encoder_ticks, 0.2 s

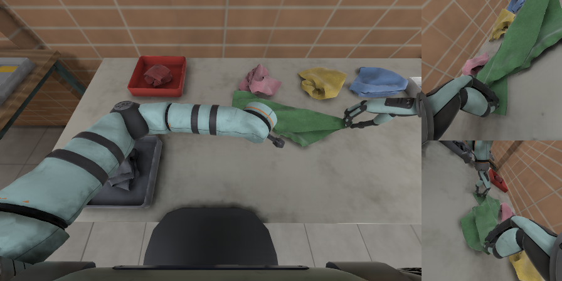R joints 4 71 29 112 129 -99 -3, 420 -410 101, 1 0 -100, 64 77 0, 0, tips 13 36 102, 17 48 104, 3 48 104. L joints 85 12 -71 97 64 -106 111, 466 -146 12, 5 -1 -100, -94 35 -5, 0, tips 13 -38 102, 17 -46 104, 4 -46 104. Torso joints 155. Base. Head 0 49. Camera 193 -3 446, 46 0 -89, 0 -100 0
2097,2860,2378,3323,3519,925,2019,0,13,36,102,17,48,104,3,48,104,3011,2187,1245,3154,2779,841,3311,0,13,-38,102,17,-46,104,4,-46,104,155,0,0,2048,2048,2602

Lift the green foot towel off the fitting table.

2097,2860,2378,3323,3519,925,2019,0,14,46,98,17,40,101,4,46,103,3012,2187,1245,3155,2780,840,3311,0,13,-41,102,17,-42,104,4,-43,104,155,0,0,2048,2048,2602
